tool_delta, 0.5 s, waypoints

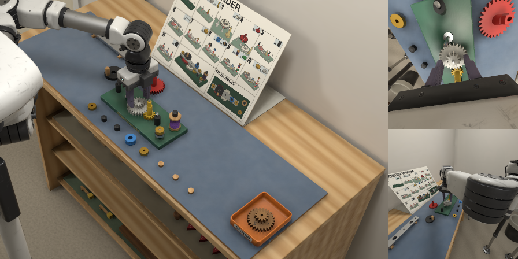R -100 1170 1241, 0 100 0, 73 0 68, 46. Base. Camera 1235, 4 72 69, 100 -5 0

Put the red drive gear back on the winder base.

R513525444500499500496
